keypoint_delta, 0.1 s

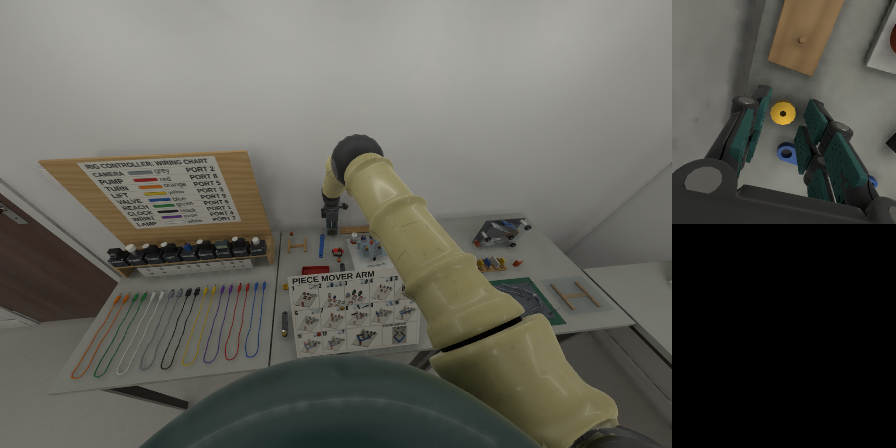R -22 821 785, 0 100 0, 13 0 -99, 36. Base. Head -5 45. Camera 853, 0 71 71, 100 0 0

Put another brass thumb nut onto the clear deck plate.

R500503500499500501499500501 B500500500
